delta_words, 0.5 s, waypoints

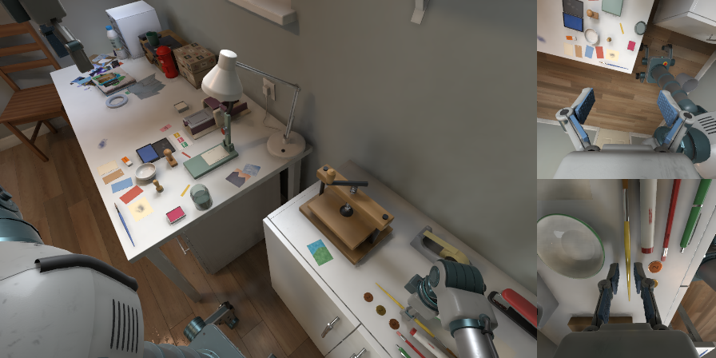R 315 727 156, 0 100 0, -78 0 -63, 24. L -408 245 521, 0 100 0, 76 0 -65, 96. Base. Camera 752, -4 78 63, 100 5 0

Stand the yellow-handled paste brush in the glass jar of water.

R left 2 down 8 near 1 L right 0 B500500500
